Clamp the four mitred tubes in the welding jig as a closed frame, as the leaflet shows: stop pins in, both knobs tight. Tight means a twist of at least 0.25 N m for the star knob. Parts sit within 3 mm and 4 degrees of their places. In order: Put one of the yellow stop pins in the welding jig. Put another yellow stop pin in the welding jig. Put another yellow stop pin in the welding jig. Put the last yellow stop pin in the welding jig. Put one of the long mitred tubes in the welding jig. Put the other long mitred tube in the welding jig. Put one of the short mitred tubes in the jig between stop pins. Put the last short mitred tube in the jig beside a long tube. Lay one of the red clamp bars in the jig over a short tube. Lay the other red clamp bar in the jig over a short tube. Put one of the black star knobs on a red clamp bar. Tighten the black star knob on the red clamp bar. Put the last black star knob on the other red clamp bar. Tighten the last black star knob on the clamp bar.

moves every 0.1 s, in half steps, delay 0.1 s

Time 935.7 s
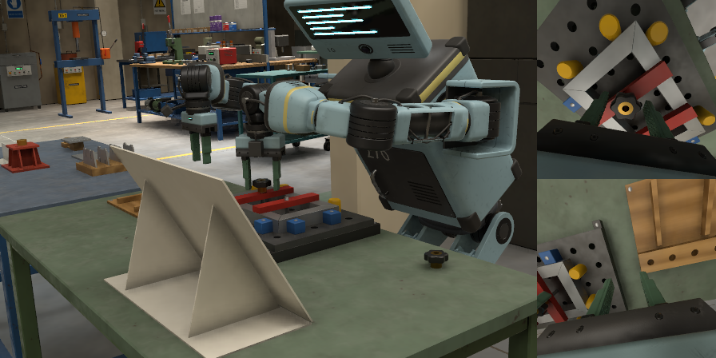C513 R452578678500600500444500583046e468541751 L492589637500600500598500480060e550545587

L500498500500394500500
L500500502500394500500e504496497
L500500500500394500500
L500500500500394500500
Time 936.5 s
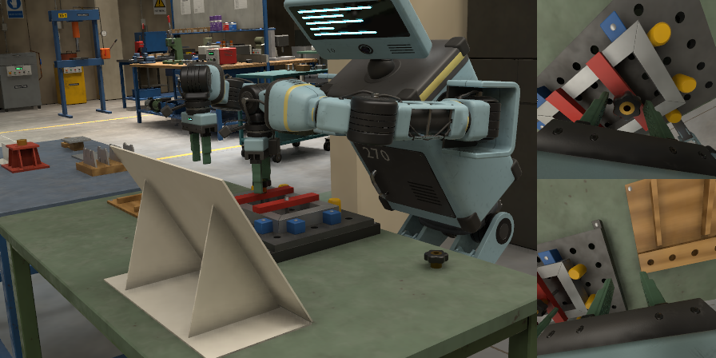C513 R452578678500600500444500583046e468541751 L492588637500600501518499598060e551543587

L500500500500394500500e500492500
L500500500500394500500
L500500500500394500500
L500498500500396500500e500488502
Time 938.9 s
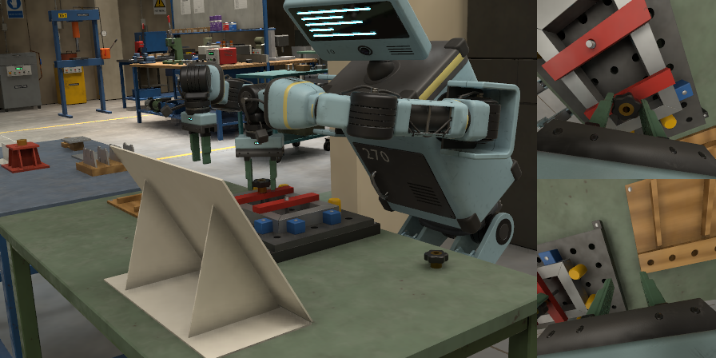C513 R452578678500600500444500583046e468541751 L492589637500600500403500524044e551540587

L503500504500608500500
L502500502500608500500e500504500
L502500502500606500500
L502500502500608500500
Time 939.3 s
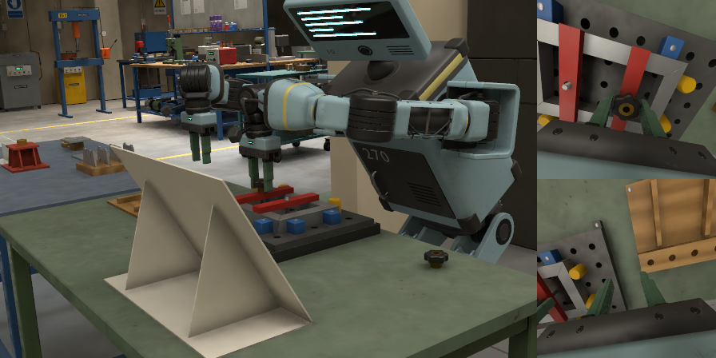C513 R452578678500600500444500583046e468541751 L492589637500600500449500586044e551541588

L502498502500608500500e502506498
L502498502502606500500
L504498499502606500500
L504498499502608500500e502502498
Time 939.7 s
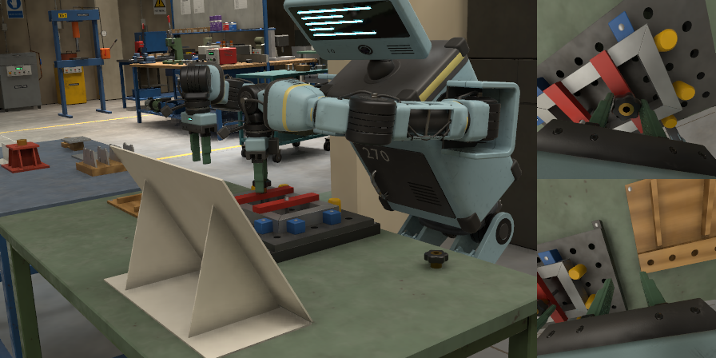C513 R452578678500600500444500583046e468541751 L492589637500600500526500597044e550543588

L504498499502608500500
L502498500502606500500
L502498500502606500500
L502500498502606500500e503502495
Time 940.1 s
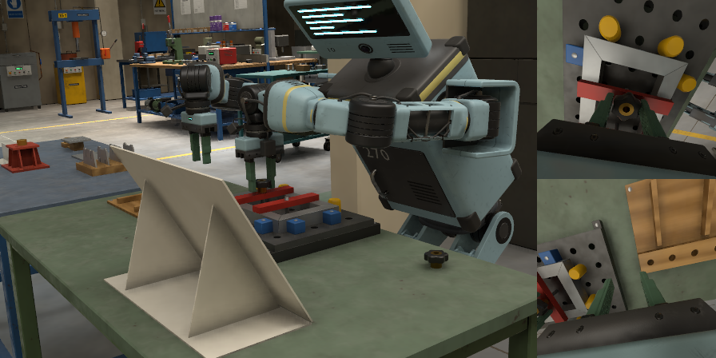C513 R452578678500600500444500583046e468541751 L492589637500600500587500549044e550544588

L502498498502606500500
L502498498500606500500
L502498498500604500500
L502498498500606500500e502500498
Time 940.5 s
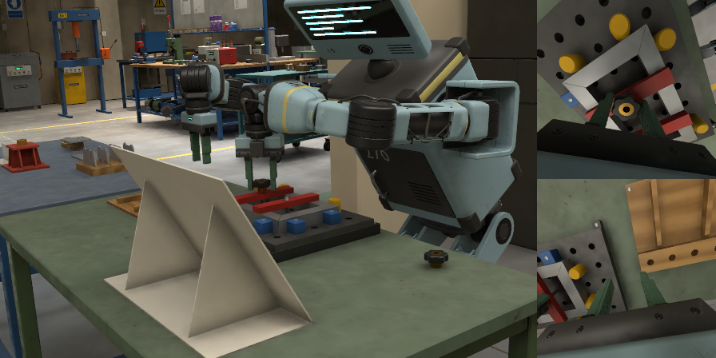C513 R452578678500600500444500583046e468541751 L492589637500600500596500472044e550545588

L502498498500606500500
L500500498500606500500
L500498498500604500500e504500497
L500498498500602500500
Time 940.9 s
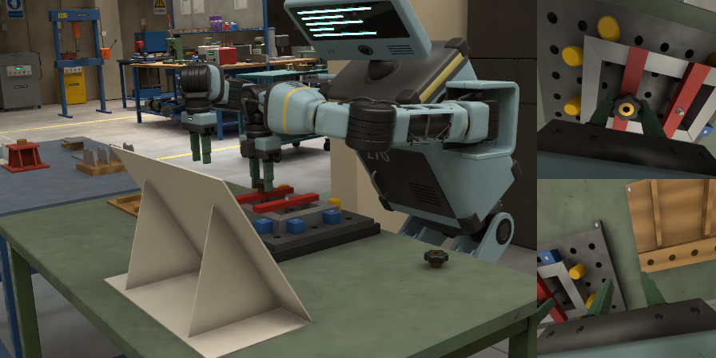C513 R452578678500600500444500583046e468541751 L492589637500600500548500412044e550546588

L500498498502586500500
L500498498502564500500
L500498498502536500500
hold
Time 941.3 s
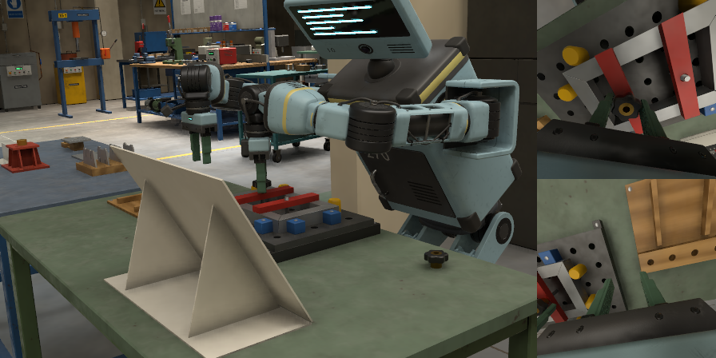C513 R452578678500600500444500583046e468541751 L492589637500600500492500400044e550546588

hold
L500498498502500500516
hold
hold
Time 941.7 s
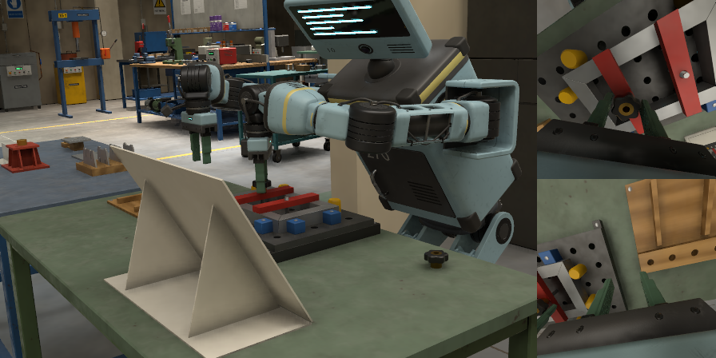C513 R452578678500600500444500583046e468541751 L492589637500600500490500401054e550546588

hold
L500502502500494500500
L500502502500470500500e500494500
L500500500500444500500
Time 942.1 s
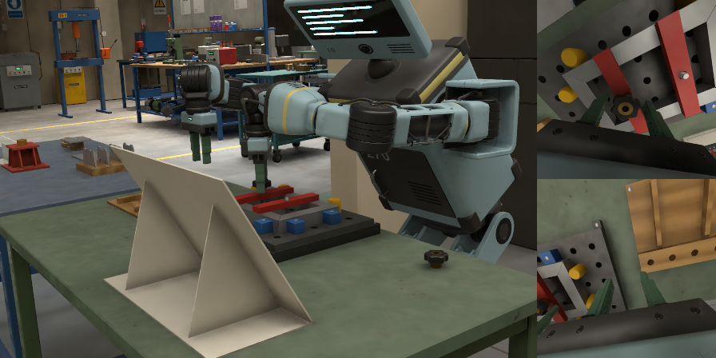C513 R452578678500600500444500583046e468541751 L492589637500600501494501400060e550546588

L500498500500418500500
L500500500500402500500
L500502500500396500500e500494500
L500502500500394498500
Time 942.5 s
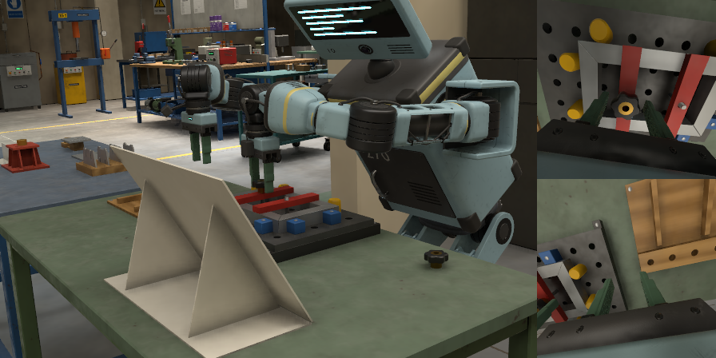C513 R452578678500600500444500583046e468541751 L492589637500600501555501417060e550546587

L500498500500396498500
L500498500500394500500e500494500
L502500500500394500500
L502500500500394500500
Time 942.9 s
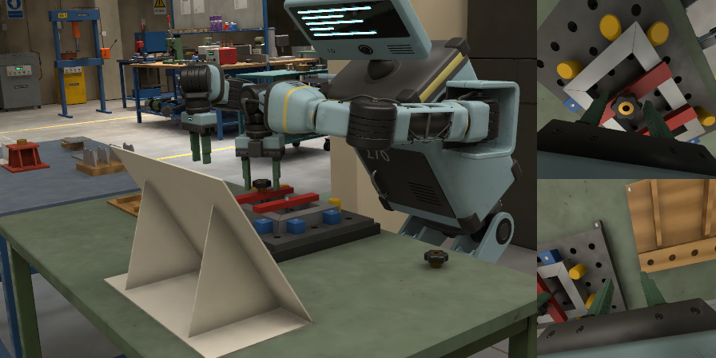C513 R452578678500600500444500583046e468541751 L492589637500600500598500480060e550545587

L500500500500394500500e500494500
L500502500500394498500
L500500500500394498500
L500498500500394500500e502494500
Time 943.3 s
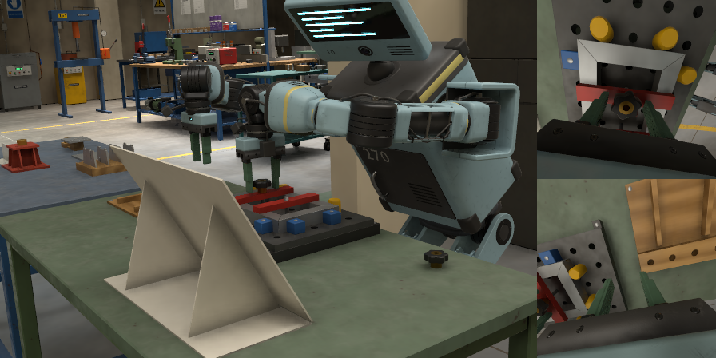C513 R452578678500600500444500583046e468542751 L492589637500600500583500556060e551544587

L498500500500394500500
L498502500500394500500
L500504500500396500500e502496498
L500500500500396500500
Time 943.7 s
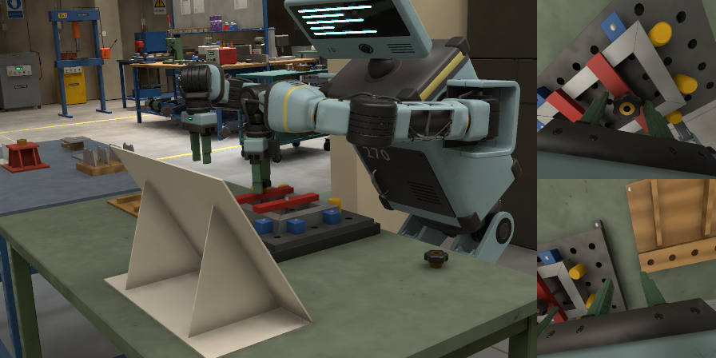C513 R452578678500600500444500583046e468541751 L492589637500600500518500598060e550544588

L502498500500394500500
L500496502502394500500e502490500
L500500500502396500500
L500500500500394500500
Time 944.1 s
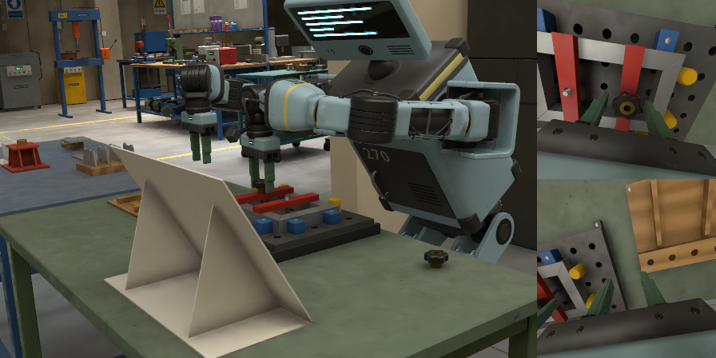C513 R452578678500600500444500583046e468541751 L492589637500600500451500587060e551542587

L500502500500394498500e500490502
L498500500500396500500
L500500500500394500500
L502502500500398500500
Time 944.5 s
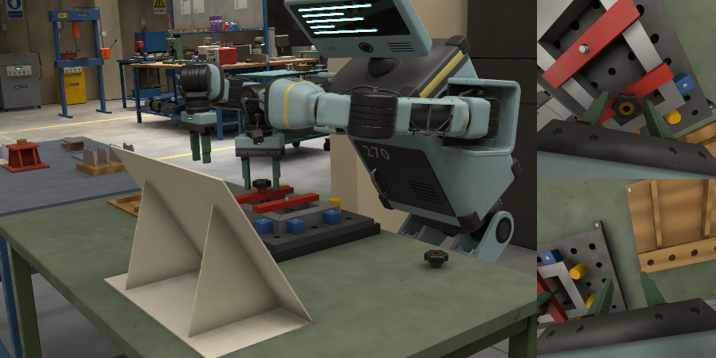C513 R452578678500600500444500583046e468540751 L492589637500600500401500517060e551540587

L500500500500414500500e500492500
L500500500500436500500
L500498500500464500500
L500496498500488500500
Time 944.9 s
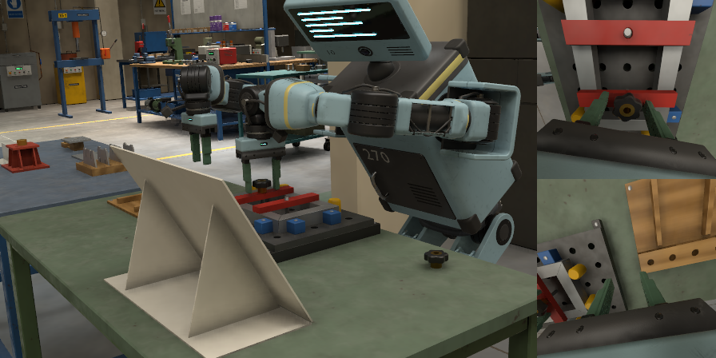C513 R452578678500600500444500583046e468542751 L492589637500600500408500460060e551539587

hold
L500502500500500500495
hold
hold
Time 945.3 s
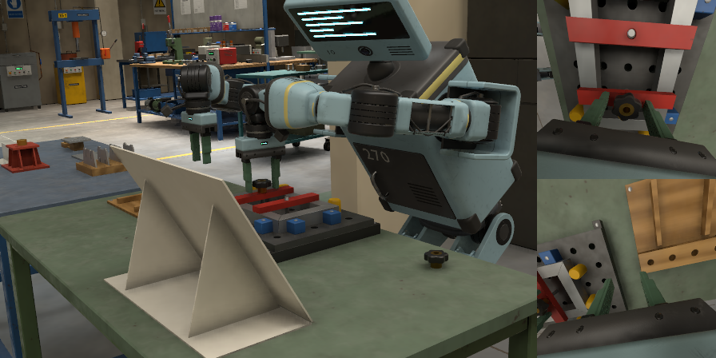C513 R452578678500600500444500583046e468542751 L492589637500600500409500458055e551539587

L500500500500502500495
hold
L500500500500500500495
hold
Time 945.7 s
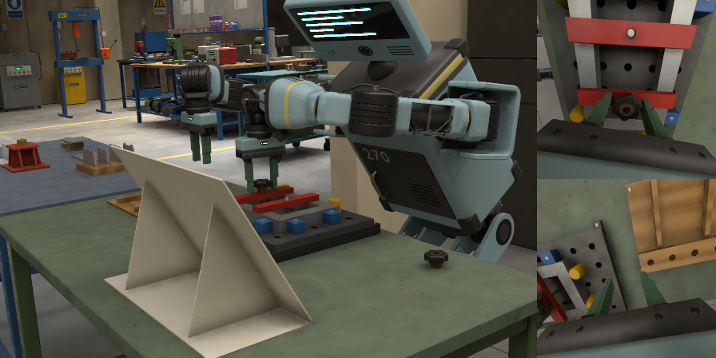C513 R452578678500600500444500583046e468542751 L492589637500600500409500459050e551539587

L500500500500500500495
hold
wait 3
L500500500500524500500
L500500500500548500500
